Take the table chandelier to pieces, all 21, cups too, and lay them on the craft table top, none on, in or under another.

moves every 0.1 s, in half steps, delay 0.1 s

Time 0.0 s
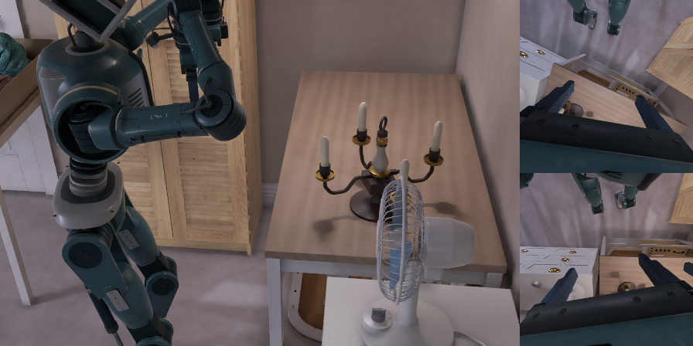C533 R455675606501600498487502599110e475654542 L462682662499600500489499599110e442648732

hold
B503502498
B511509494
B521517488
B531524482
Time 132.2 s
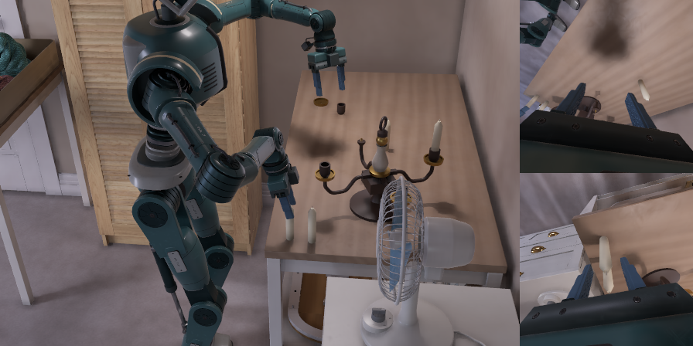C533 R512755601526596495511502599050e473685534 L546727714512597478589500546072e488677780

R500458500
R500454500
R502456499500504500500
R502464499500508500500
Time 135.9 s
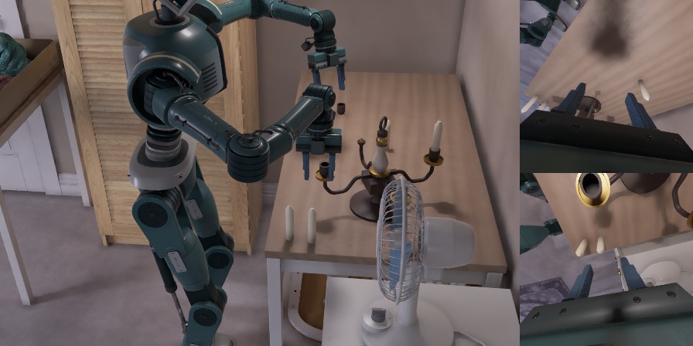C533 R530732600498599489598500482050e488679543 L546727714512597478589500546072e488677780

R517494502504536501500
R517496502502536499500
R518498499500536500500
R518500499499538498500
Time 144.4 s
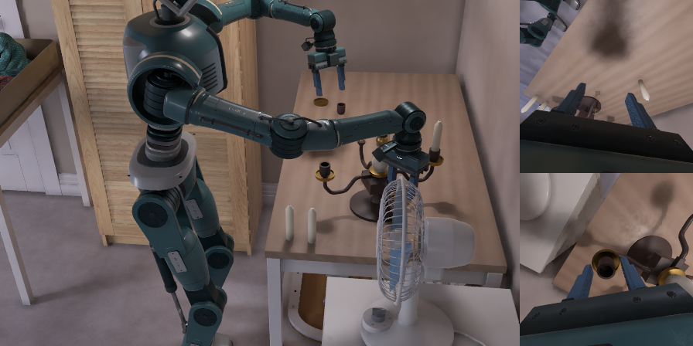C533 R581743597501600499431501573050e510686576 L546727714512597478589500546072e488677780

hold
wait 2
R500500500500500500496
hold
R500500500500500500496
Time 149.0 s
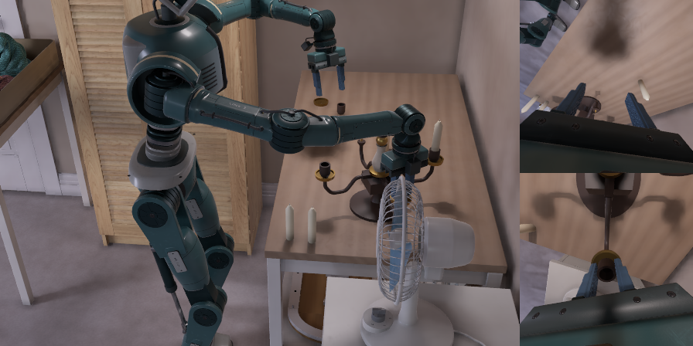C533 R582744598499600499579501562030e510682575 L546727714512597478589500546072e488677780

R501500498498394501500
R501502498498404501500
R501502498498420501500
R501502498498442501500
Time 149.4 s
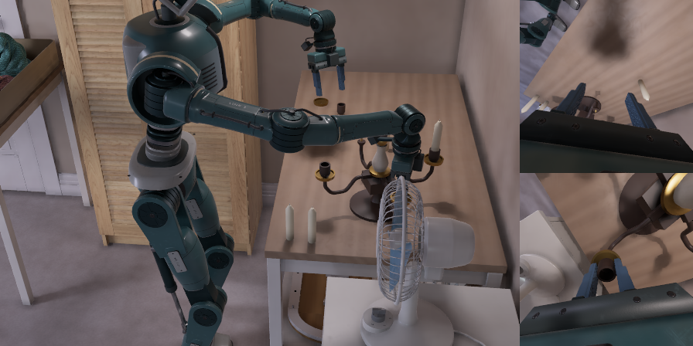C533 R582744598500600499525501597030e510682575 L546727714512597478589500546072e488677780

R501502498498462501500
R501500498498480501500
hold
hold
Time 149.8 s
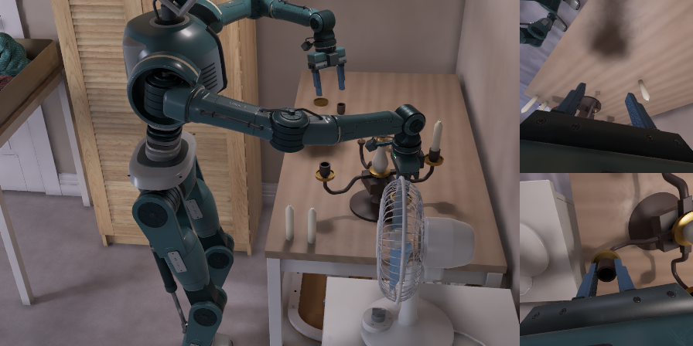C533 R582744597501600499493501600030e510682575 L546727714512597478589500546072e488677780

R502500499498502501514
R501500498498502501512
hold
hold
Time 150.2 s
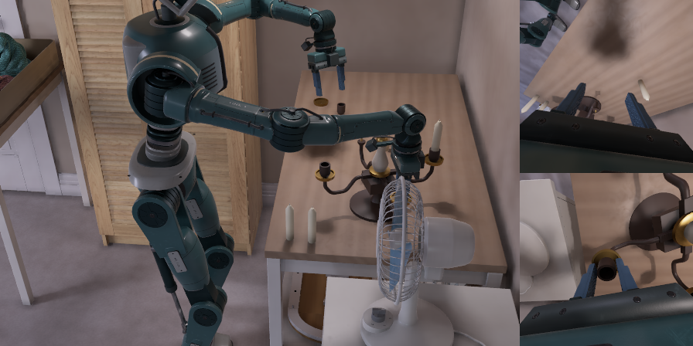C533 R582744597500600499494501600042e510682575 L546727714512597478589500546072e488677780

R499498502
hold
hold
hold
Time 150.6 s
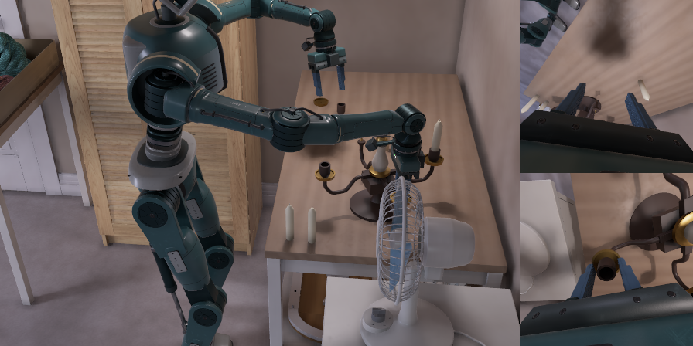C533 R582744597500600498494502600042e510681575 L546727714512597478589500546072e488677780

R500500500500516500500
R500500500500538500500
R500500500500564500500
R500500500500582500500
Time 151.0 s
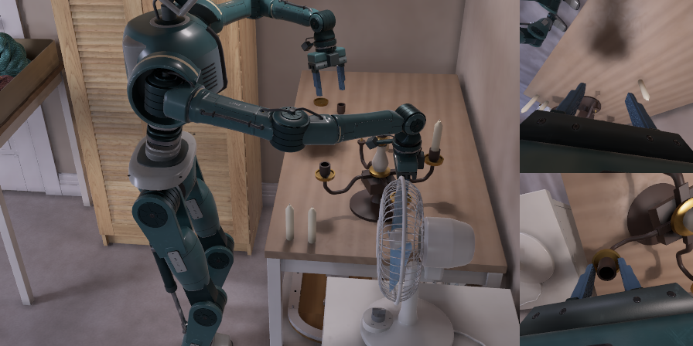C533 R582744597500600498513502599042e510681575 L546727714512597478589500546072e488677780

R500500500500596500500
R498500501500604500500
R500500500500604500500
R500500500500606500500
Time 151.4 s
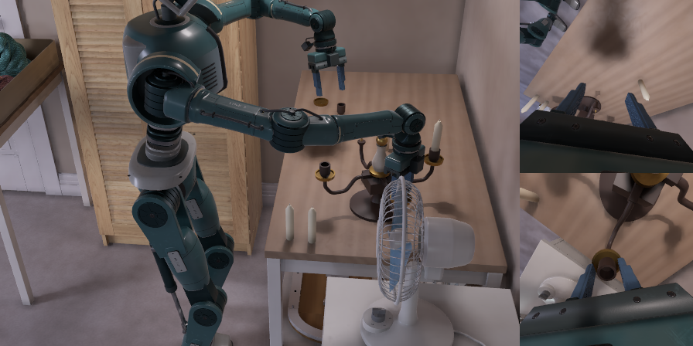C533 R582744597499600499575502567042e510682575 L546727714512597478589500546072e488677780

R500500500500606500500
R500500500500606500500
R502500499500608500500
R500500500500606500500
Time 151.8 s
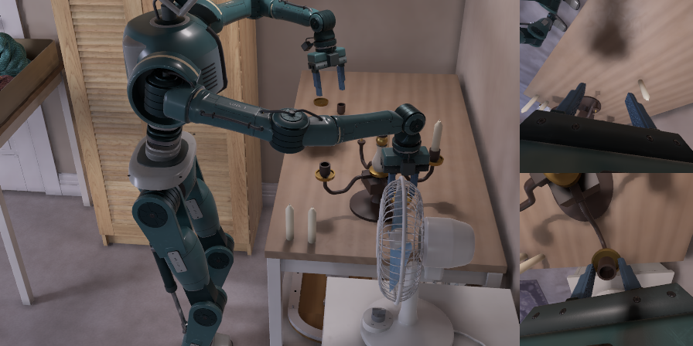C533 R582744597498600500599502484042e510682575 L546727714512597478589500546072e488677780

R500500500500604500500
R500500500500608500500
R500500500500606500500
R500500500500606500500
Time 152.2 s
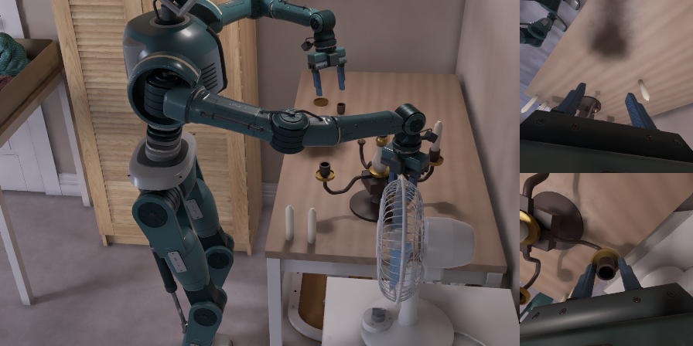C533 R582744597498600501567502426042e510683575 L546727714512597478589500546072e488677780

R500500500500606500500
R500500500500606500500
R500502500500608500500
R499502498500606500500
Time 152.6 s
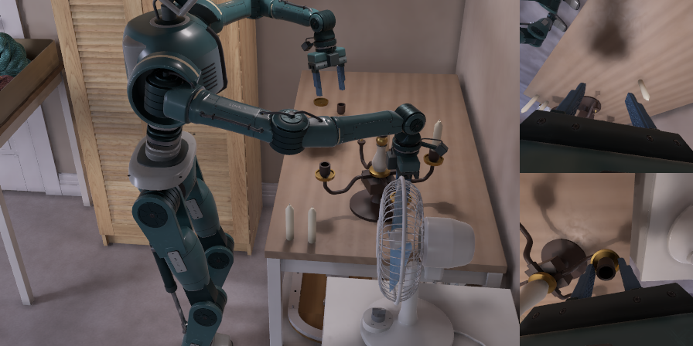C533 R582744597500600502485502401042e510683575 L546727714512597478589500546072e488677780

R500500500500604500500
R500498500500608500500
R500500500500606500500
R500500500500606500500
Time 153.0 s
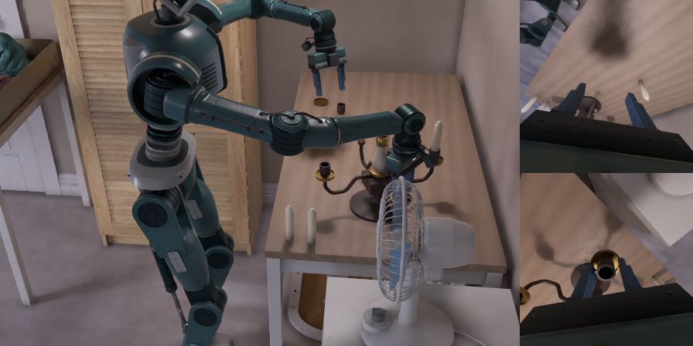C533 R582744597502600502420502440042e510684575 L546727714512597478589500546072e488677780

R500500500500606500500
R498500501500606500500
R500500500500606500500
R500500500500604500500
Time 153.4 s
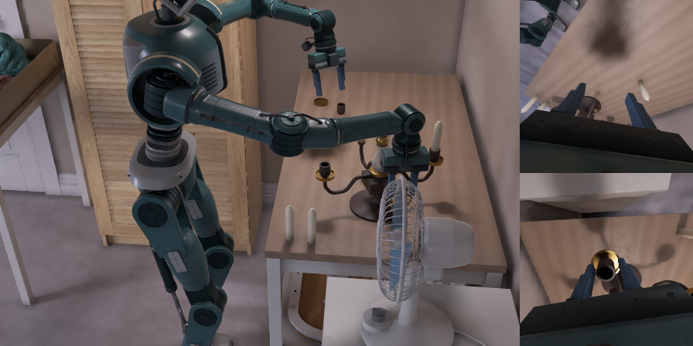C533 R582744597502600500401502514042e510684575 L546727714512597478589500546072e488677780

R500500500500594500500
R500502500501580502500e497510505
R500502500501558502500e497510505
R500502500500536500500e499504502
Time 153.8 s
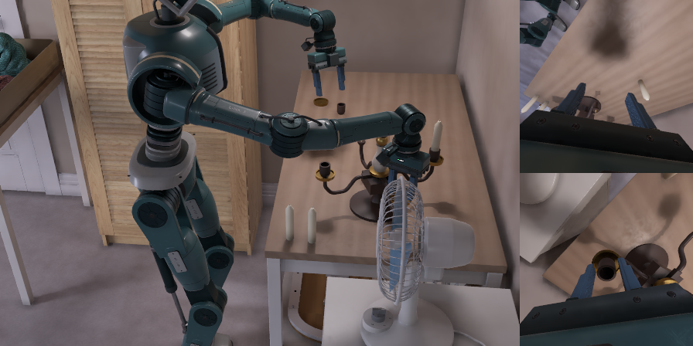C533 R582745597501600499425501566042e510686576 L546727714512597478589500546072e488678780

R500498500500520500500
R500500500500506500500
hold
hold
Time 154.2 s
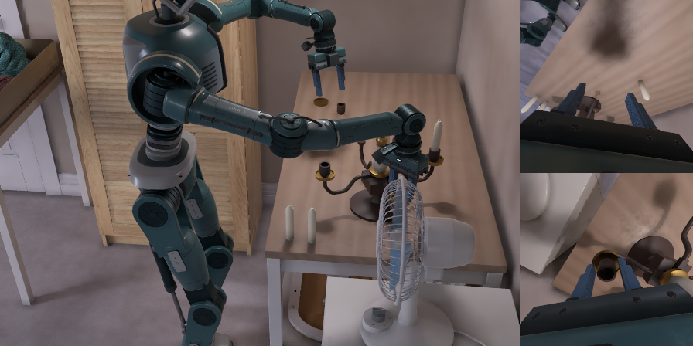C533 R582744597501600499431502573042e510686576 L546727714512597478589500546072e488677780

R500498500500500500496
hold
R500500500500500500496
R500500500
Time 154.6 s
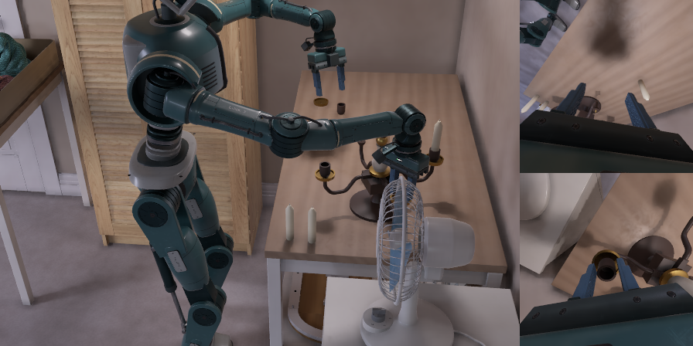C533 R582744597501600499431502573034e510686576 L546727714512597478589500546072e488677780

R500500500500500500496
hold
R500500500500500500496
hold
R500500500499500498496
hold
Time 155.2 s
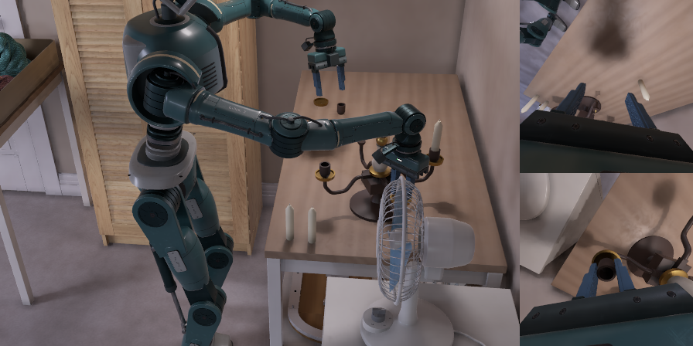C533 R582744597501600499431501573029e510686576 L546727714512597478589500546072e488677780

hold
R500500500500482500500
R500500500500462500500
R500500500500438500500
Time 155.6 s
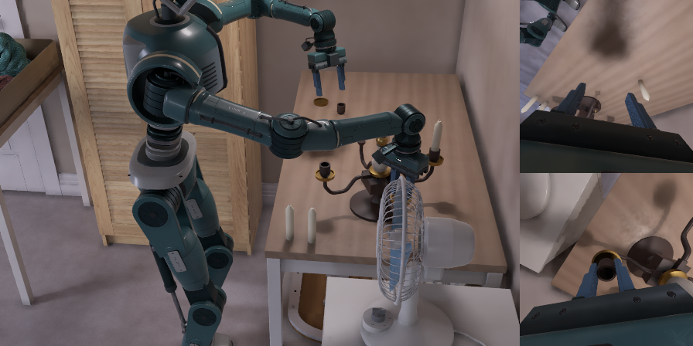C533 R582744597502600499428502569029e510686576 L546727714512597478589500546072e488677780

R500500500500418500500
R500500500500404500500
R498500501500398500500
R498500501498392501500
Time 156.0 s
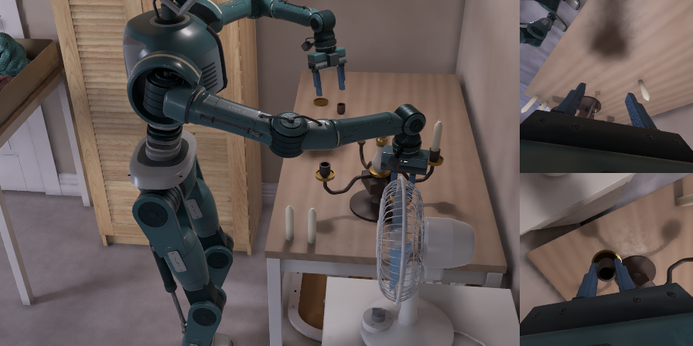C533 R582744597502600501402502521029e510685576 L546727714512597478589500546072e488677780

R498500501498394501500
R498500501500394500500
R498500501501394502500
R498500501499392502500
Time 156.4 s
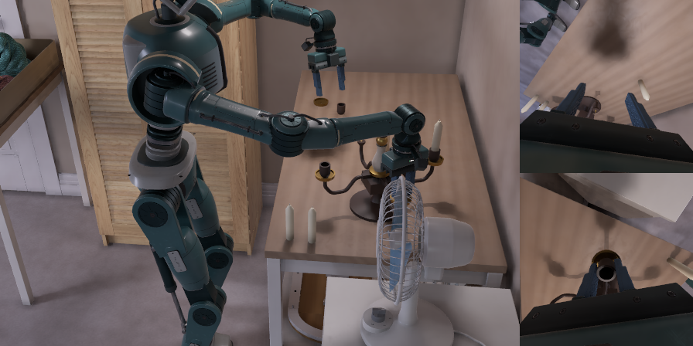C533 R582744597502600502416503446029e510684575 L546727714512597478589500546072e488677780

R498500501499394502500
R498502499498394501500
R498502499498394501500
R498502499498394501500
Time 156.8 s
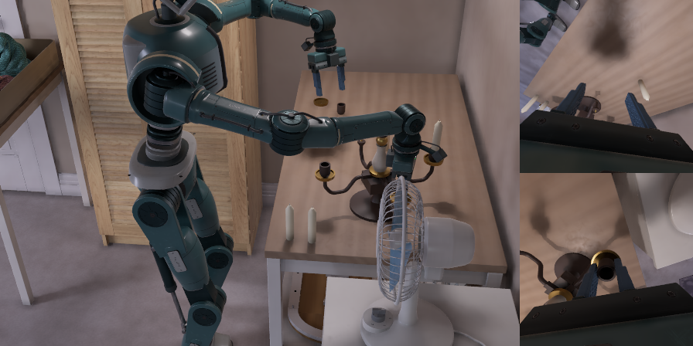C533 R582744597501600503489503401029e510683575 L546727714512597478589500546072e488677780

R499502498496394501500
R499502498496392501500
R499502496496392501500
R499502496498394501500
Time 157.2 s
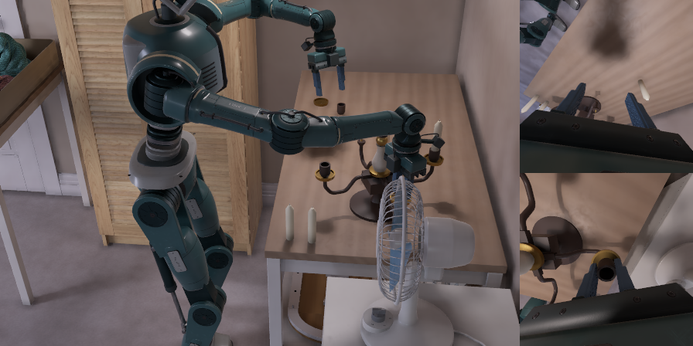C533 R582744597499600502562503422029e510683576 L546727714512597478589500546072e488677780

R499502496498392499500
R501502496498394499500
R501502496498394501500
R501502496498394501500
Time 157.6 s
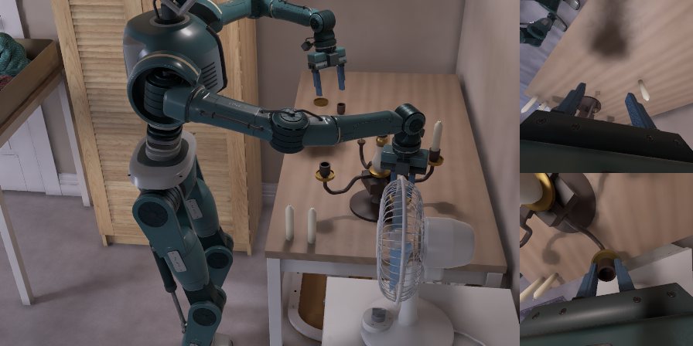C533 R582744598498600500599502488029e510682576 L546727714512597478589500546072e488677780

R501502496500392500500
R501500496500394500500
R501500496498394501500
R501502496498394501500
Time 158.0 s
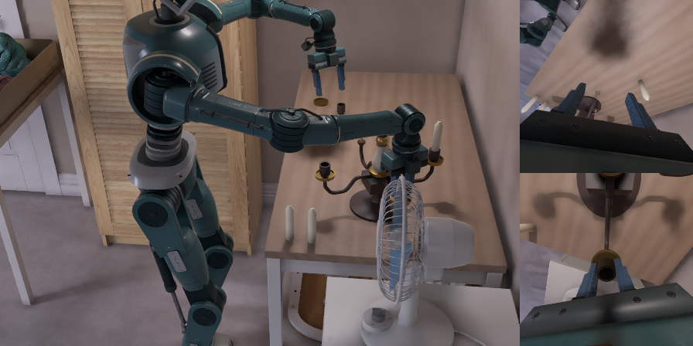C533 R582744598499600499584501554029e510682575 L546727714512597478589500546072e488677780

R501502498498396501500
R501502498498406501500
R501502498498420501500
R501502498498440501500
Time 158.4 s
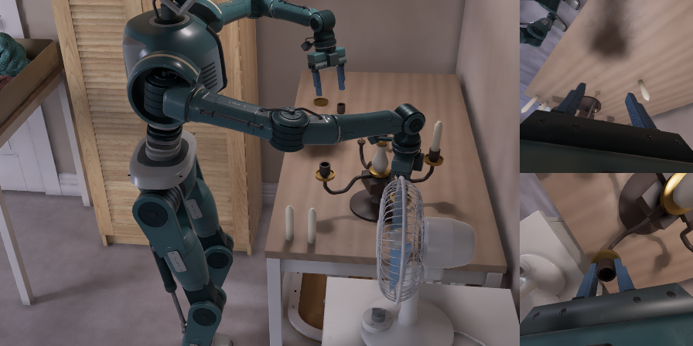C533 R582744597500600499525501597029e510681575 L546727714512597478589500546072e488677780

R499502498498462501500
R499502498498482501500
hold
hold
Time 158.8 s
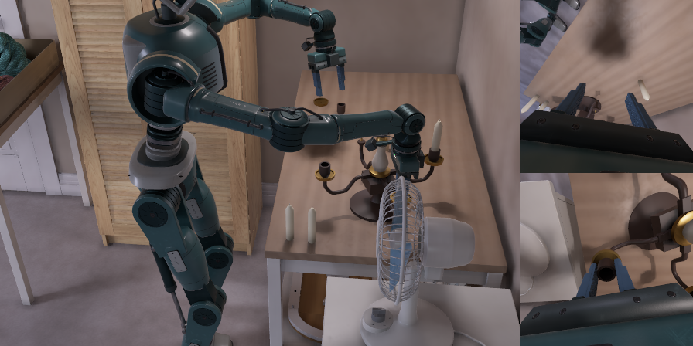C533 R582744597501600500494500600029e510681575 L546727714512597478589500546072e488677780

R501502498496500501514
R501502498496500501513
R502500501
hold
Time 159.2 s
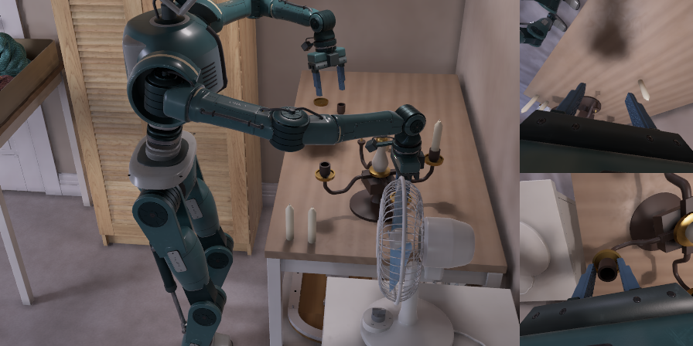C533 R582745597500600498494502600042e511681576 L546727714512597478589500546072e488677780

hold
hold
R500498500500516500500
R500498500500538500500
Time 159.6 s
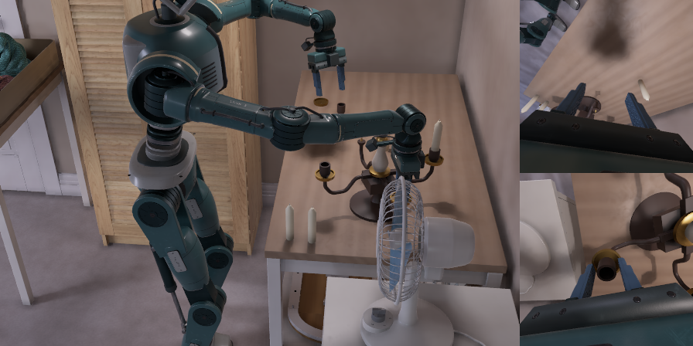C533 R582744597500600498495502600042e511681576 L546727714512597478589500546072e488677780

R500500500500562500500
R500500500500584500500
R500500500500596500500
R500500500500604500500
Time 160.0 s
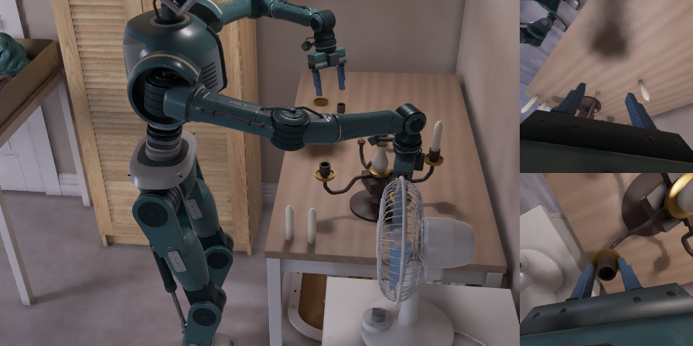C533 R582744597499600498544502590042e511681576 L546727714512597478589500546072e488677780

R498500501500606500500
R498500501499608498500
R499500498499606498500
R502500499500606500500
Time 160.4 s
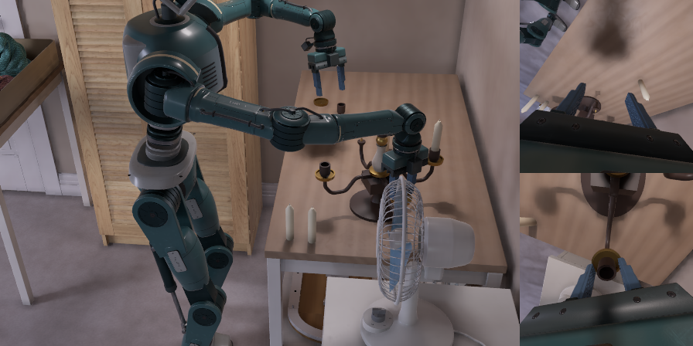C533 R582744597498600498591502542042e510681575 L546727714512597478589500546072e488677780

R500500500500608500500
R500500500500608500500
R499500498500608500500
R500500500500606500500
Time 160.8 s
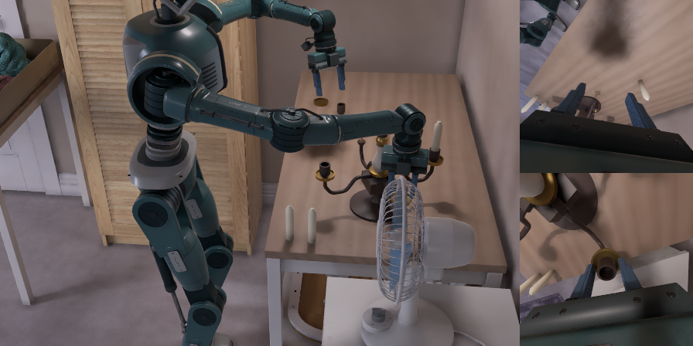C533 R582744597498600500590502457042e510682576 L546727714512597478589500546072e488677780

R501500502500606500500
R499500502500606500500
R498500501500606500500
R499500498500608500500e497510497
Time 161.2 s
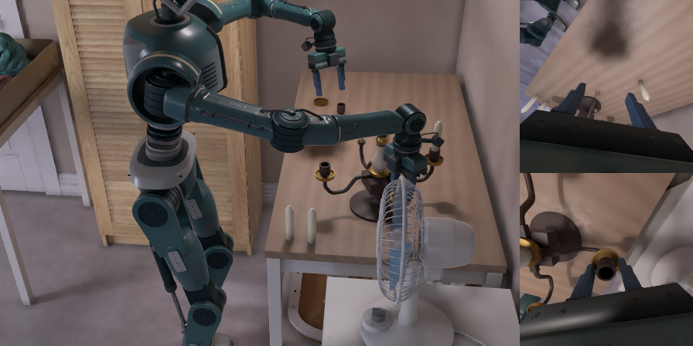C533 R582744597498600502543502410042e510682576 L546727714512597478589500546072e488677780

R500500500500608500500e498510499
R500502500500606500500e498508501
R500500500500606500500
R500500500498606501500
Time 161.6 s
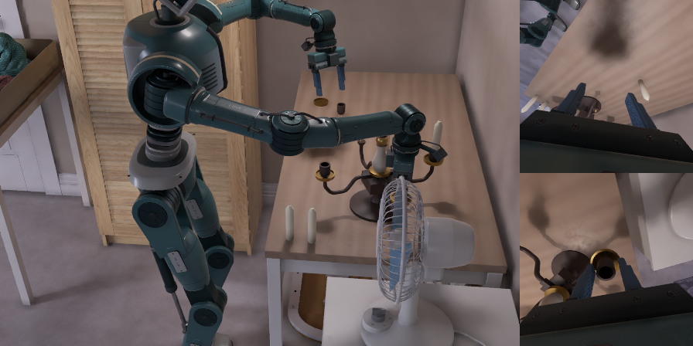C533 R582744597500600502467502406042e510684575 L546727714512597478589500546072e488677780

R502500499498606501500
R502500499500606500500
R500502500500608500500
R498500501500608500500
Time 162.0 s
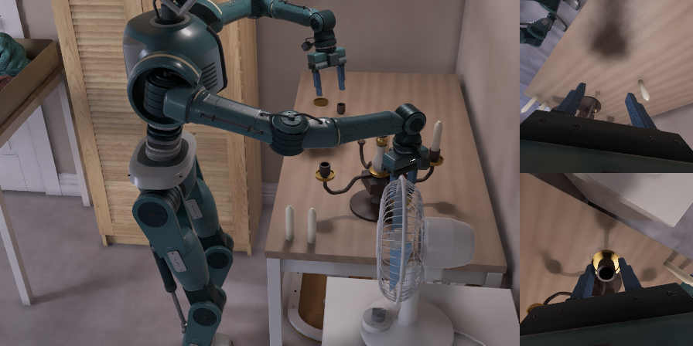C533 R582744596501600501406502466042e510685576 L546727714512597478589500546072e488677780

R498500501500604500500
R500500500500604500500
R500500500500594500500
R500500500500580500500
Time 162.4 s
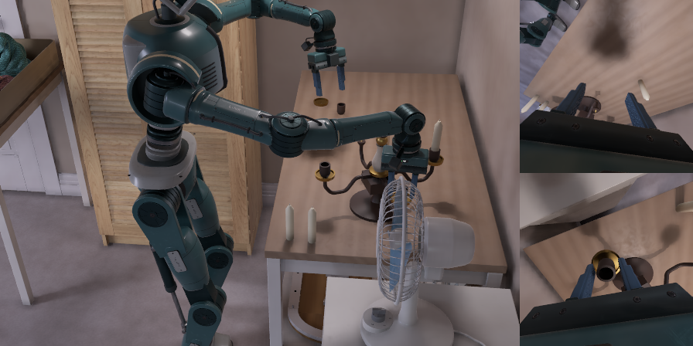C533 R582744597502600500409502541042e510685576 L546727714512597478589500546072e488677780

R502500499500558500500
R502500499500538500500
R500498500500518500500
hold
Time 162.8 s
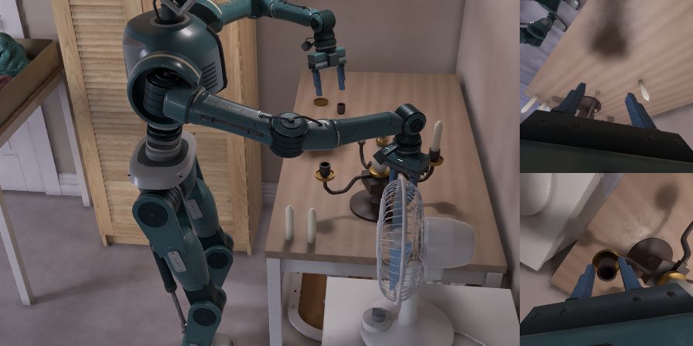C533 R582744597502600499431502572042e510686576 L546727714512597478589500546072e488677780

hold
hold
R502500499500500500496
hold
hold
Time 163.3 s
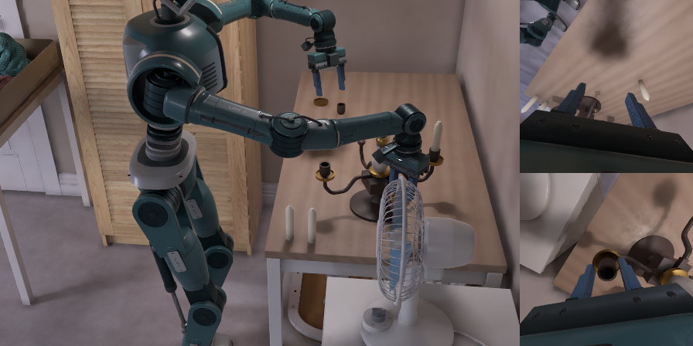C533 R582744597501600499432502573038e510685576 L546727714512597478589500546072e488677780

R500500500500498500496
hold
R500500500500500500496
hold
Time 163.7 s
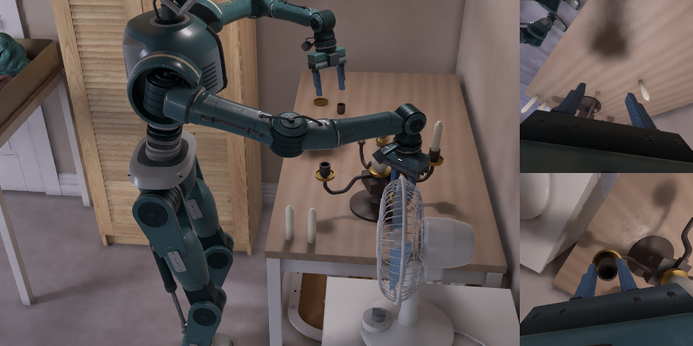C533 R582744597501600499431502572031e510685576 L546727714512597478589500546072e488677780

R501500498500500500496
hold
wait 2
R501500498498502499496
hold
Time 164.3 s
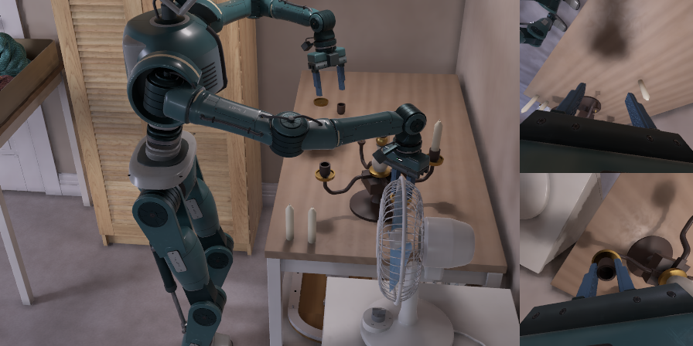C533 R582744597501600500431501572029e510685577 L546727714512597478589500546072e488677780

hold
R501500498499482498500
R501500498499462498500
R501500498499438498500
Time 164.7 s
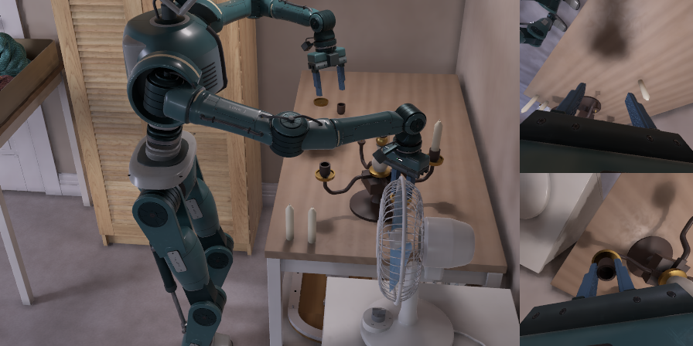C533 R582744597501600500428501569029e510685577 L546727714512597478589500546072e488677780

R500502500499418498500
R500502500499402498500
R500502500498396501500
R499502498498394501500
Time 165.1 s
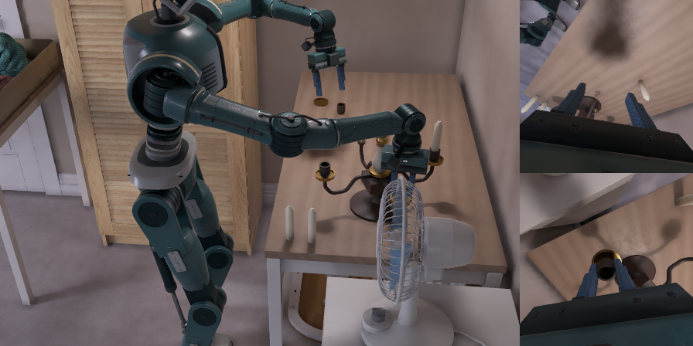C533 R582744597502600501401502511029e510685576 L546727714512597478589500546072e488677780

R498500499500392500500
R498500499500394500500
R498502499498392501500
R498502499498394501500
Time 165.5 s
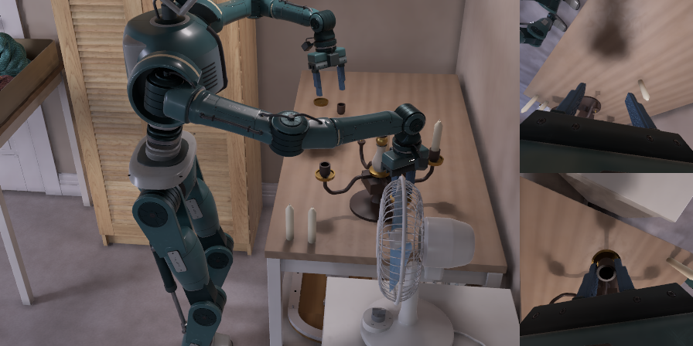C533 R582744597502600502422503437029e510684575 L546727714512597478589500546072e488677780

R498502499499394502500
R498502499499394502500
R498502499496394501500
R498502499496394501500
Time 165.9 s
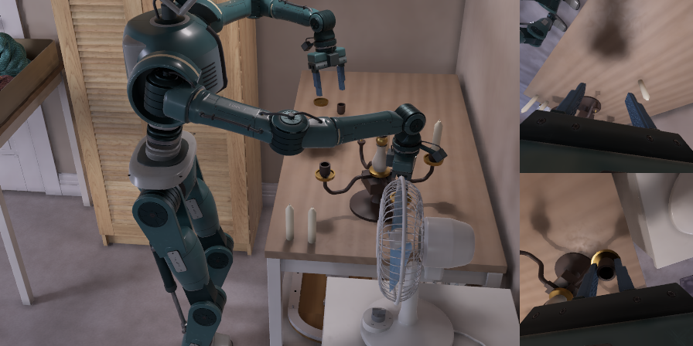C533 R582744597500600503489503401029e510683575 L546727714512597478589500546072e488677780

R498502499496394501500
R498502499498392501500
R498502499498394501500
R499502498498394499500
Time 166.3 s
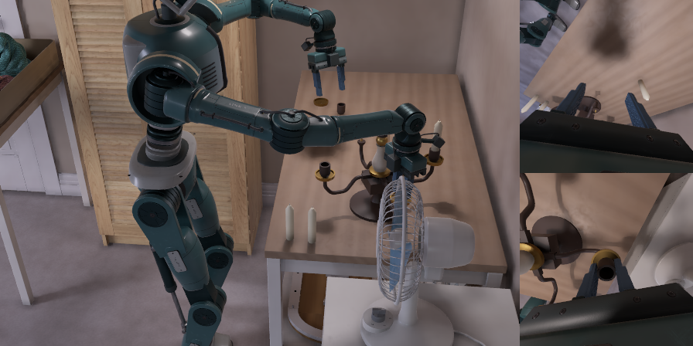C533 R582744597499600502554502416029e510683575 L546727714512597478589500546072e488677780

R499502498498396501500
R499502498500394500500
R499502498500392500500
R501502498500394500506
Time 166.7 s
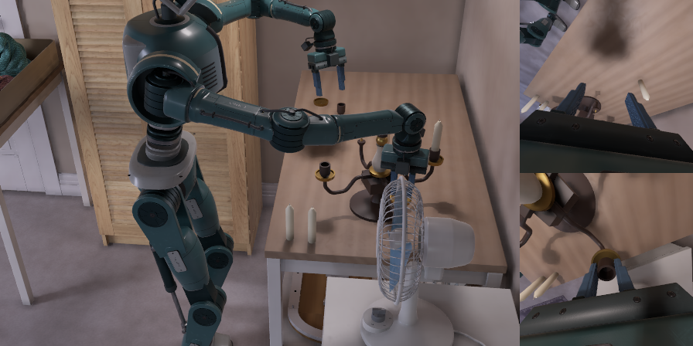C533 R582744597498600500599502489029e510682575 L546727714512597478589500546072e488677780

R501502498500394500500
R501502498498392501500
R501502498498394501500
R499502498498394501500
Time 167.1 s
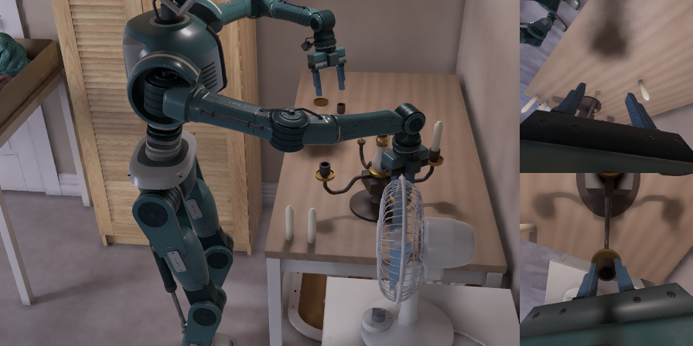C533 R582744598499600499578501562029e510681575 L546727714512597478589500546072e488677780

R499502498498396501500
R501504498498404501500
R501504498498420501500
R501504498496442501500
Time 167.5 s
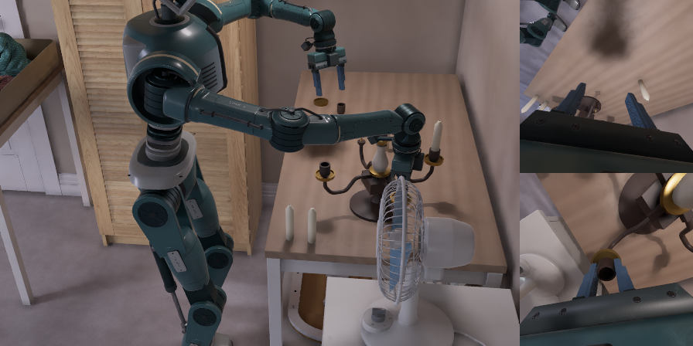C533 R582744597501600500518500598029e510681575 L546727714512597478589500546072e488677780

R501504498496462501500
R501504498496480501500
hold
hold
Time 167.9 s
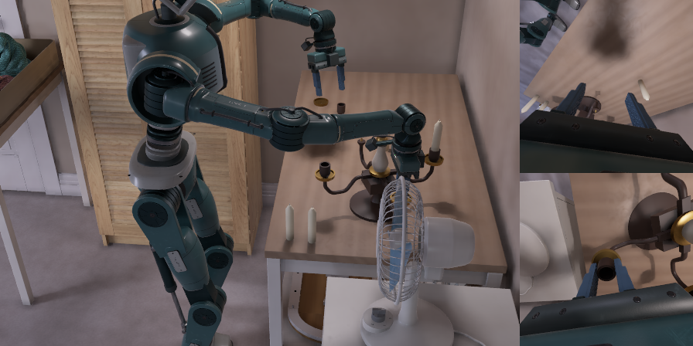C533 R582744597501600500494500600029e510681575 L546727714512597478589500546072e488677780

R499502498496502501514
R499502498496502501513
hold
hold
